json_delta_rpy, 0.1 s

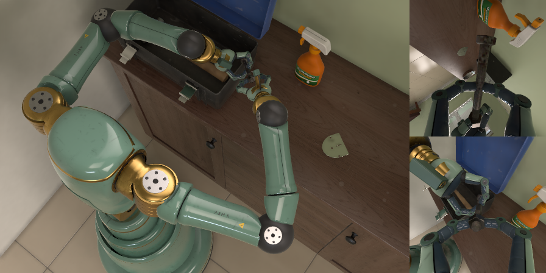R 409 -175 275, 52 67 -53, 81 -58 6, 12, tips 0 -13 84, 0 10 84. L 434 -154 247, 38 -72 -58, 78 -9 62, 3, tips 0 9 84, 0 -5 84. Camera -65 -473 1337, 25 26 -93, 60 -80 -6

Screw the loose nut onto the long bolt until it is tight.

{"right": {"rotation": {"roll": 5.6, "pitch": 8.2, "yaw": -5.7}, "grip": 0.00}, "left": {"grip": 0.00}}
